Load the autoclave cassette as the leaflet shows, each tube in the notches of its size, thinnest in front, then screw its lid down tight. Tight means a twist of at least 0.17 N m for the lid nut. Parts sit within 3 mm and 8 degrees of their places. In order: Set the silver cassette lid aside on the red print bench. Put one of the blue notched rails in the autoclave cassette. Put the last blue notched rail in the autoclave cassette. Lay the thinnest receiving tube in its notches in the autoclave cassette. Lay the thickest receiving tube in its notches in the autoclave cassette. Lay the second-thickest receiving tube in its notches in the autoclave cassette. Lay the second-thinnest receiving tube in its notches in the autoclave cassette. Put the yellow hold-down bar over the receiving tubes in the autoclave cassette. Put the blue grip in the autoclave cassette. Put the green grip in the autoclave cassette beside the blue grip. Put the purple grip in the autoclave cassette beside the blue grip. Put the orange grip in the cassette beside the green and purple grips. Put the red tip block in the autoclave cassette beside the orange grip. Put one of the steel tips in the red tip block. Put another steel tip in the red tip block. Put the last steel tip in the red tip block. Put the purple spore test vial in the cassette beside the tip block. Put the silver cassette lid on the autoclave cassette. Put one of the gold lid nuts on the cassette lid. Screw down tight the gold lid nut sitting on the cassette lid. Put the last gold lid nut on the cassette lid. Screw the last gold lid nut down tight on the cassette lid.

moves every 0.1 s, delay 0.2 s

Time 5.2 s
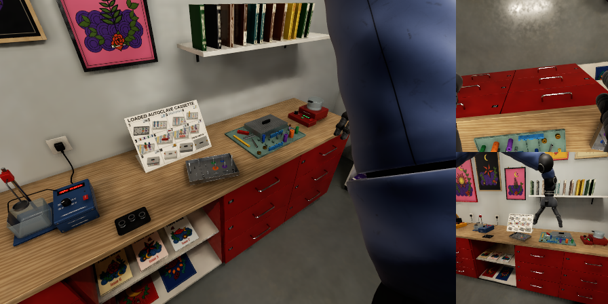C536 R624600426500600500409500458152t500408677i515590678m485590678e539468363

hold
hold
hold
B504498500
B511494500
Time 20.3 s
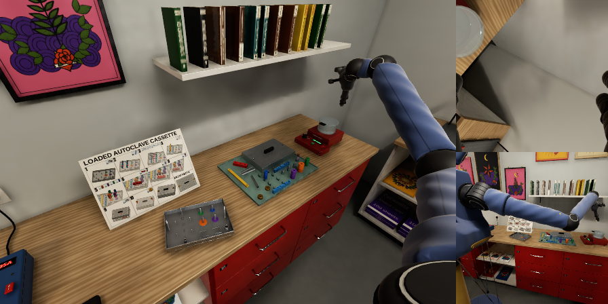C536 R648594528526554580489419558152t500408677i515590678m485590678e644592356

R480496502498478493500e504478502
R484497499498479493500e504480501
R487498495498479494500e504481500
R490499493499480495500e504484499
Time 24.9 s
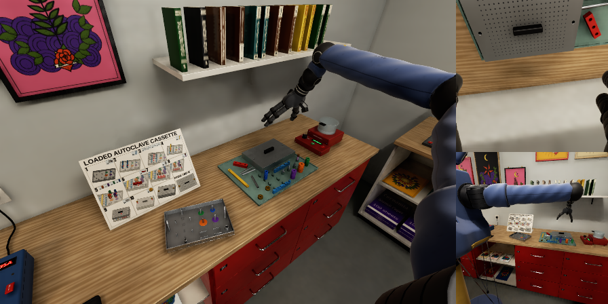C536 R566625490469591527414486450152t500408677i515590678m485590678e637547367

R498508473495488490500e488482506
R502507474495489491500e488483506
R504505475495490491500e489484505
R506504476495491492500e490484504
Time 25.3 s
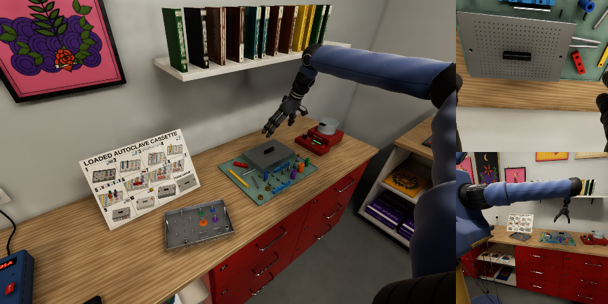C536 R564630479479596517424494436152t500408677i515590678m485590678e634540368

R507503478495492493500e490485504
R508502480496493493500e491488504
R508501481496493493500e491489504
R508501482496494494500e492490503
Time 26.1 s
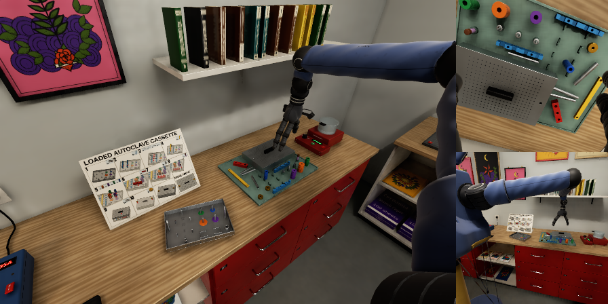C536 R571634463496600503439500420152t500408677i515590678m485590678e631528368

R503498493499498498500e495497503
R502498495499499499500
hold
hold
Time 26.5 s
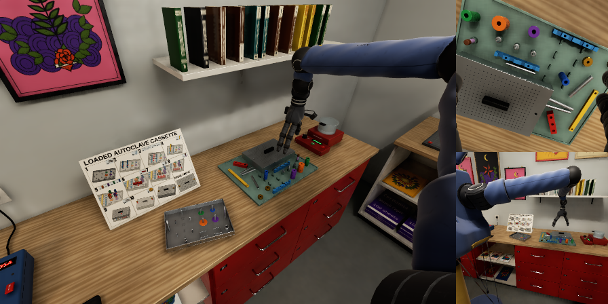C536 R573634459499600501442500418152t500408677i515590678m485590678e630525368

hold
hold
R498500502500499500500t500502500i500498500m500498500
R496503506500498500500t500511500i500489500m500489500
R494506511500495500500t500512500i500488500m500488500
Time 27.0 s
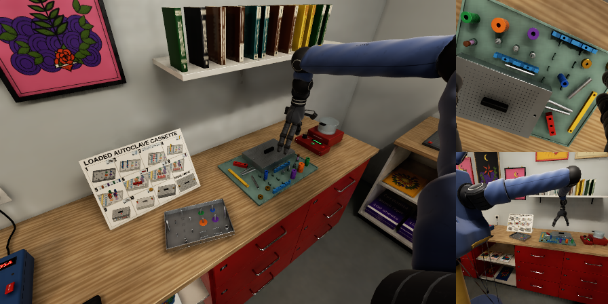C536 R574634459500600500443500418152t500408677i515590678m485590678e630525368

R494508515500491499500t500510499i500489499m500489499
R493509520501484499500t500508499i500490499m500490499
R492511522501478500500t500506500i500489500m500489500
R491512523503475502500t500506500i500488500m500488500
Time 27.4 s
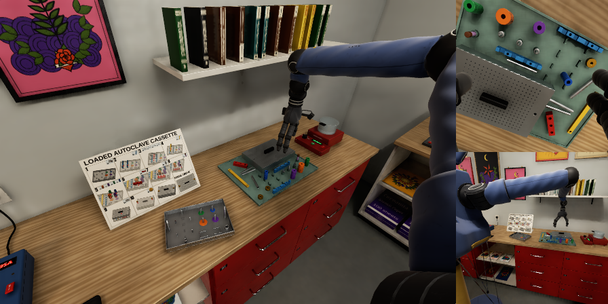C536 R572637464500600499449499414134t500421677i515577678m485577678e624525372

R491513522505475502500t500507500i500488500m500488500e488515511
R492512521506475502500t500508500i500488500m500488500e495519507
R493512522507475503500t500508500i500488500m500488500e498523506
R493513522508475503500t500508500i500488500m500488500e498522506
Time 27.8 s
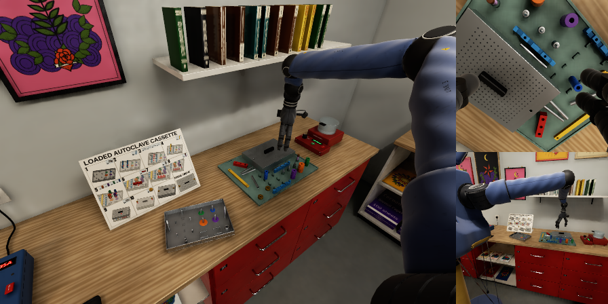C536 R569643474498600502481501402111t500429677i515563678m485563678e617527377

R492514521508475502500t500509500i500488500m500488500e497525507
R492514522507475500500t500509500i500488500m500488500
R492515522506475499500t500510500i500488500m500488500e483519512
R491514521505476499500t500509500i500488500m500488500e480520513
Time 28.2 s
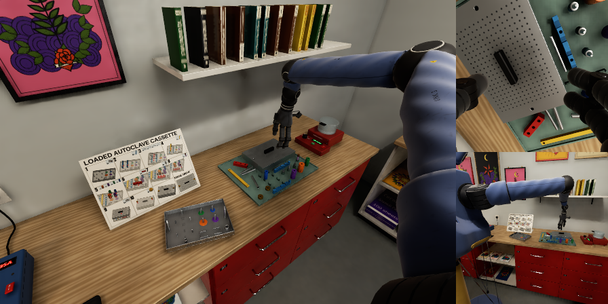C536 R565649484493599509517510402086t500440677i515548678m485548678e616535379

R492515518503479498500t500511500i500488500m500488500
R494515515499485496500t500512500i500488500m500488500
R495514512496490495500t500512500i500489500m500489500
R496512508495495495500t500512500i500495500m500495500
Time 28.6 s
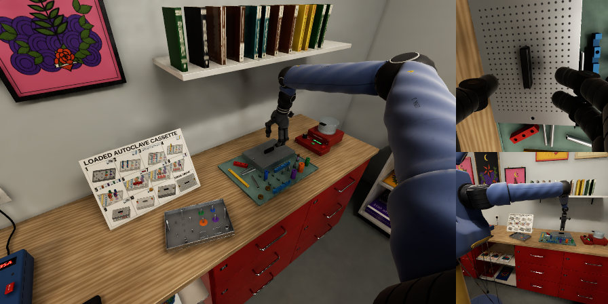C536 R562657493491599511549514414059t500452677i515533678m485533678e608541384

R497509505495499496500t500512500i500496500m500496500
R498506501497500496500t500512500
R499503499498500497500t500503499i500496499m500496499
R500500498t500510496i500491497m500491497
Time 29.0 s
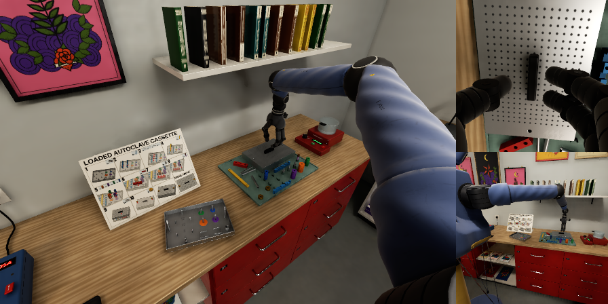C536 R561663497497600504558505419034t500467677i515524678m485524678e592545390

Rt500503500i500499500m500499500
Rt500509498i500495499m500495499
Rt500498502i500505502m500505502
Rt500498501
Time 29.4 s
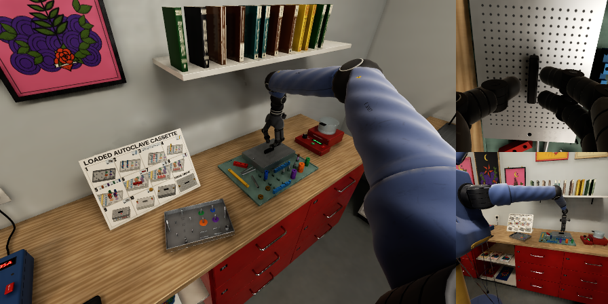C536 R561664498499600502558502419018t500477675i515518676m485518676e587546392

hold
R501499498i500502500m500502500
hold
hold
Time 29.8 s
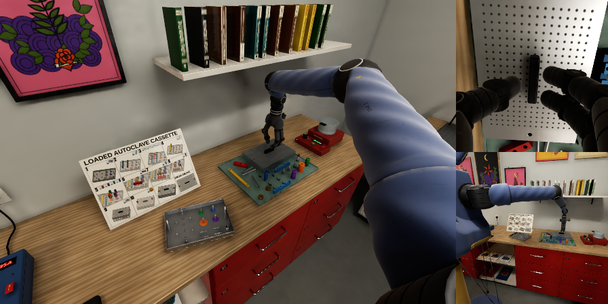C536 R561664498499600502558502419023t500476676i515522678m485522678e587546392

hold
R497506495499500499500
R495513493498499498500
R494517493497499498500
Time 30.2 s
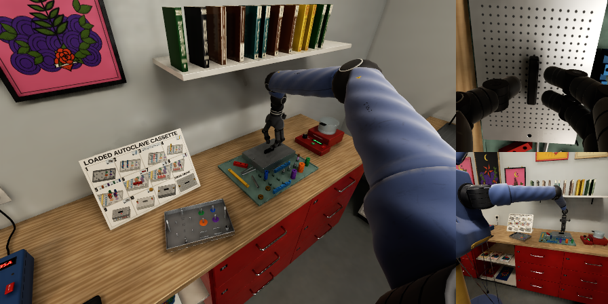C536 R561664498499600502558502419024t500476676i515522678m485522678e587546392

R496515496497500498500
R497511497
R499507497499500499500
R500502497
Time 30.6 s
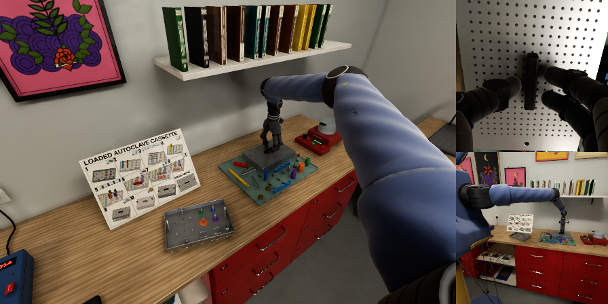C536 R559672496502600497559497419024t500476676i515522678m485522678e581550394

hold
Rt500503501i500496500m500496500
Ri500495500m500495500
Rt500504500i500495500m500495500
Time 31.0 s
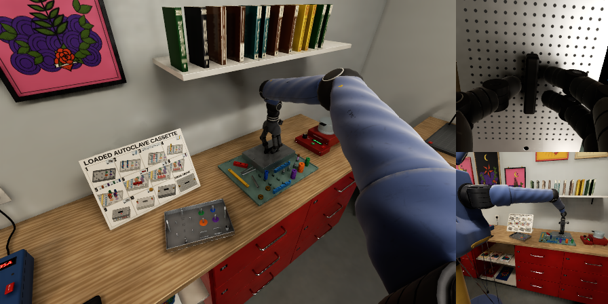C536 R559673496502600497559496419024t500476676i515522678m485522678e579552394

Rt500505500i500495500m500495500
Rt500505500i500495500m500495500
Rt500505500i500495500m500495500
Rt500504498i500497498m500497498
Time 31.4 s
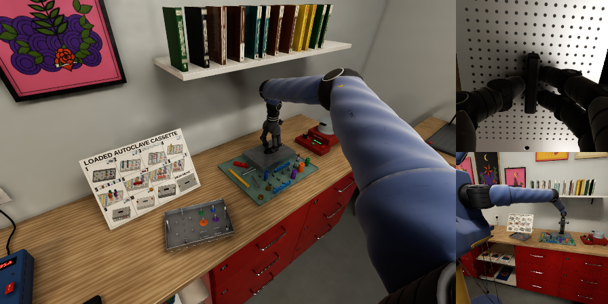C536 R559673496502600497559496419013t500481677i515516678m485516678e579552394

Rt500514493i500489495m500489495
Rt500524488i500482492m500482492
Rt500526487i500480491m500480491
hold
R500497497
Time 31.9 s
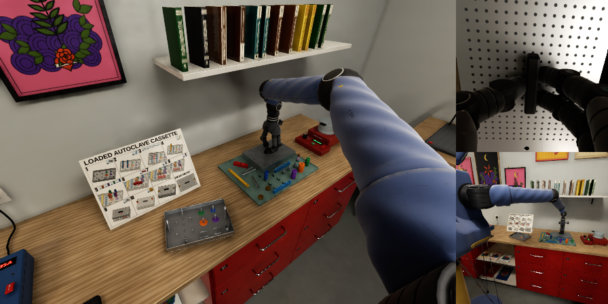C536 R559673496502600497559496419008t500484676i515514677m485514677e579552394

R500490497502500501500
R500480497505500503500
R500470495509500506500e544479487
R499464491512500508500e559478480
R495462486512500509500e560480476
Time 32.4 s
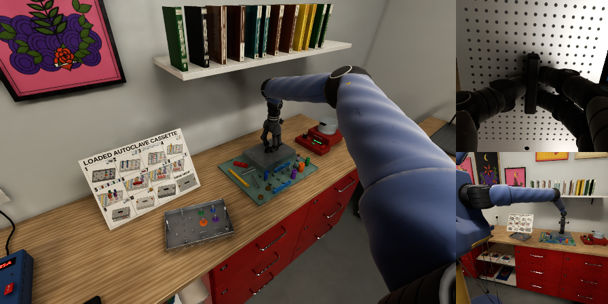C536 R559671496501600500559499419008t500484676i515514677m485514677e585549392

R485461475508500507500e547486479
R473465463e529488485
R464473454498500500500
R461484448496500498500
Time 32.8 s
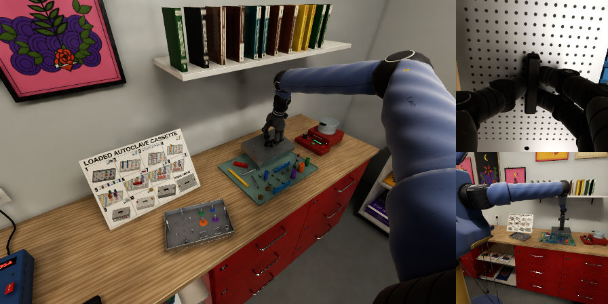C536 R556657491491598515558517420008t500484676i515514677m485514677e610539383

R461491446494500497500
R462495445493500496500e487495506
R461497445492500496500e482494508
R458498443492500495500e475489510
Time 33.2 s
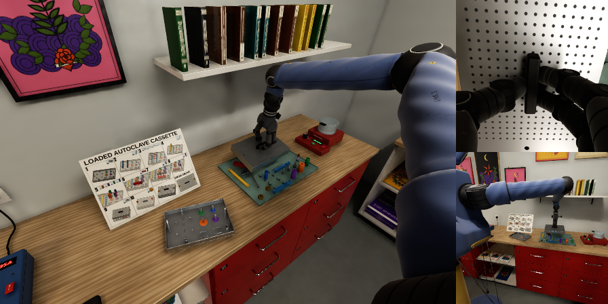C536 R542650471493599512558514420008t500484676i515514677m485514677e615535379

R458498443492500495500e471488511
R458497445492500496500e471491511
R457499447494500497500e473498511
R455500449496500498500e475499510
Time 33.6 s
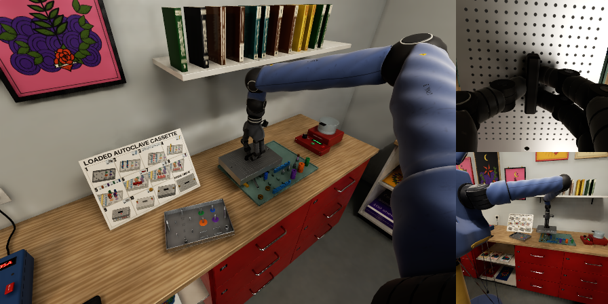C536 R525650448499600503558503419008t500484676i515514677m485514677e608530382

R454501449e475501510
R451500448e473502510
R450499449e471501510
R449498450e465502511
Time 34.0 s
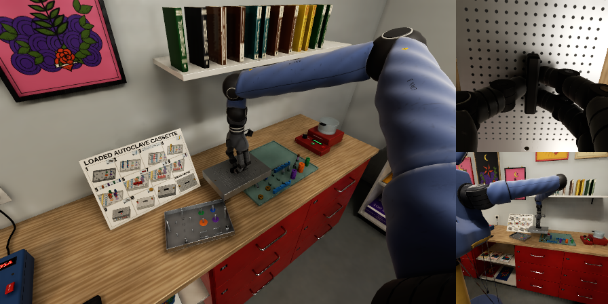C536 R508650427503600498558497419008t500484676i515514677m485514677e598528386

R450496454e465499510
R450497455e461501510
R449497457e458501509
R448498458e452501508
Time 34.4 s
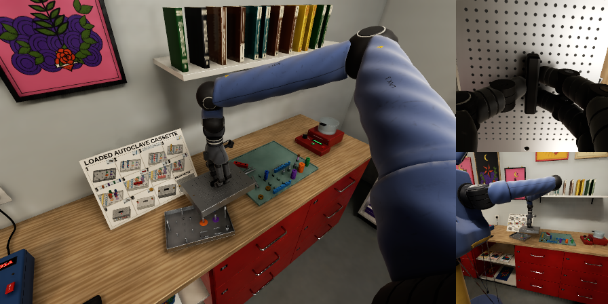C536 R487651407503600497558496419008t500484676i515514677m485514677e585527390

R445496459e449501507
R442496461e446503506
R441497463e443503503
R441499464e442505501
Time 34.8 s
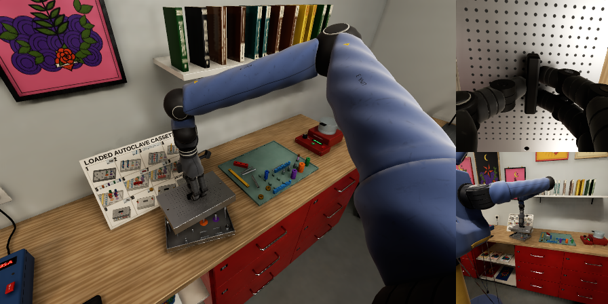C536 R466650390503600497558496419008t500484676i515514677m485514677e564527393

R440498465e440504498
R441498466e440504495
R441498466e440505492
R441499466e440501488
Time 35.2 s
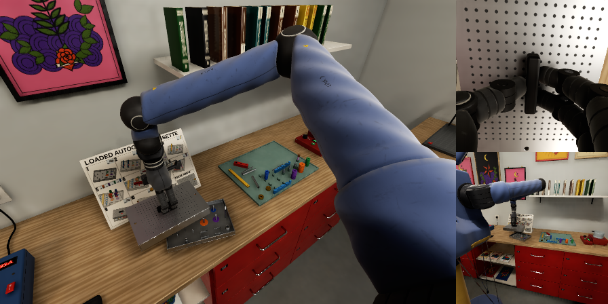C536 R442650375503600497558495419008t500484676i515514677m485514677e539528394

R442503466e437491482
R445510467e439497481
R452520471e449512485
R461530476e456525488
